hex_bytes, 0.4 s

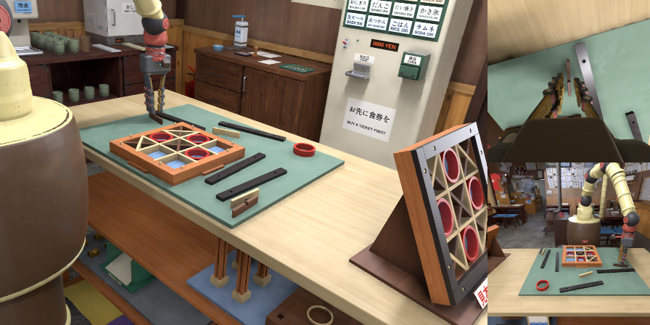R -269 444 1360, 0 100 -1, 80 1 61, 22. Base. Camera 507, 4 42 91, 100 -8 0

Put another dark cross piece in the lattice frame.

801805811800800800D55800800800
